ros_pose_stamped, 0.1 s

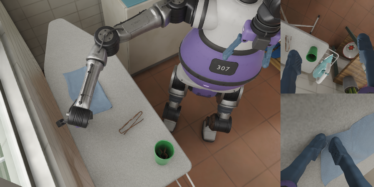R 513 -561 904, -40 -30 -87, -83 -29 48, 8. L 377 -10 1295, 0 0 -100, 0 100 0, 100. Camera 891 -199 1829, -51 -13 -85, -25 97 0
right_pose: {position: {x: 0.5127, y: -0.5614, z: 0.9038}, orientation: {x: 0.798, y: -0.544, z: -0.083, w: 0.246}}
right_gripper: {position: 0.0082}
left_pose: {position: {x: 0.3767, y: -0.0098, z: 1.2949}, orientation: {x: 0.000, y: -1.000, z: 0.001, w: 0.001}}
left_gripper: {position: 0.1000}

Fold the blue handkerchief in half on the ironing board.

right_gripper: {position: 0.0234}
left_pose: {position: {x: 0.3766, y: -0.0098, z: 1.2949}, orientation: {x: 0.000, y: -1.000, z: 0.001, w: 0.001}}
